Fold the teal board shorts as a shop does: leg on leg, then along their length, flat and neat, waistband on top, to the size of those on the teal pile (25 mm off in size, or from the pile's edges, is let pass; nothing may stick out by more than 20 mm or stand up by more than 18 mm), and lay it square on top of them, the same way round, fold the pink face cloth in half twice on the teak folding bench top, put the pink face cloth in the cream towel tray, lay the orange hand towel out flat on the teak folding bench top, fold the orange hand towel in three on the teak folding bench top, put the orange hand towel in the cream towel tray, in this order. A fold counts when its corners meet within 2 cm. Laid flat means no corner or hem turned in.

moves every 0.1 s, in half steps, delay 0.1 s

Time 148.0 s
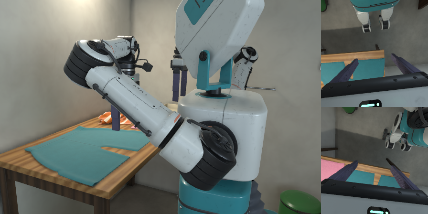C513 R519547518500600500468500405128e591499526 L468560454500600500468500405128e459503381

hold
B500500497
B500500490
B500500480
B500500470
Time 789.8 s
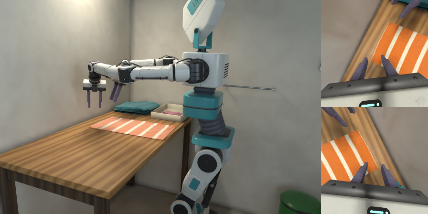C513 R415585664469594485445495584051e511518676 L397585615488594532597504522052e458525540

R500554500e500552500 L500554500e500552500
R500556500e500550500 L500556500e501550497
R500552500e500548500 L500550500e499546498
R500544500e501544502 L500544500e499544498
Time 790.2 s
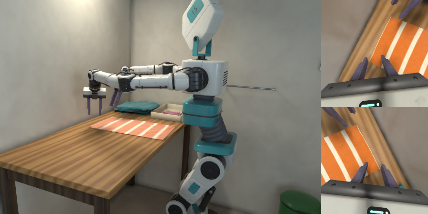C513 R415597665469594485445495584051e511529676 L397597615488594532597504522052e458536540

R500540500e501542502 L500540500e499544498
R500532500e501538502 L500532500e499540498
R500520500e500526500 L500520500e500524500
Le502508499
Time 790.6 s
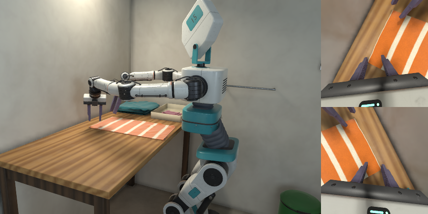C513 R415606665469594485445495584051e511538676 L397606615488594532597504522052e458545540

hold
hold
hold
hold
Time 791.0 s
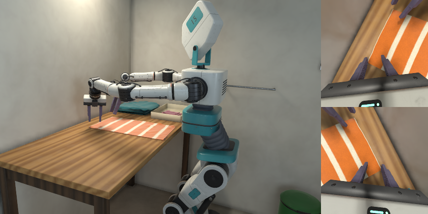C513 R415606665469594485445495584051e511539676 L397607615488594532597504522052e458546540

R500502500 L500504500
R500506500498500501500 L500506500
R502512499 L503512501502500499500
R502516499497500499500 L503516501
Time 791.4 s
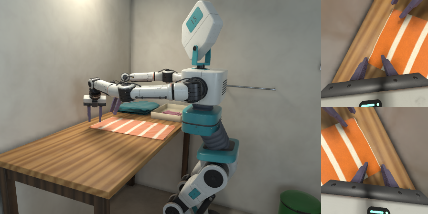C513 R415607665469594485445496584051e511540676 L397607615489594532597504523052e458546540

R503520501496500500500 L502520499504500498500
R503522501495502502500 L502524499505500496500
R501522502496502502500 L500520500
R500518500496500500500 L501516502502500499500
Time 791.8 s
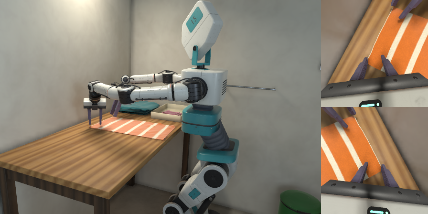C513 R416611665468593482446498584051e512542677 L397612615490593535597502523052e458549539

R499512498 L503512501502500499500
R500508500 L502508499
L500502500502500499500
hold
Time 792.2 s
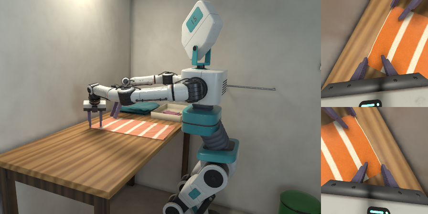C513 R416614664469593480446500584051e512544677 L398614615491593536597501523052e458551539

hold
hold
L500502500
R500504500 L498504501
R499506498 L499506503
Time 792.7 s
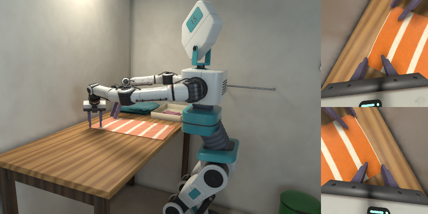C513 R416614664468593480446500584051e512544677 L398615615491593536597500523052e458551539

R497506499 L499508503
R497506499
R499508498 L501506502
R499506498500500500494 L501508502500500500494
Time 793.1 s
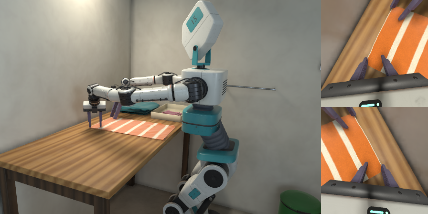C513 R416615664468593480446500584051e512545676 L397615615491593536597500522052e458551540

hold
R497508499
hold
hold
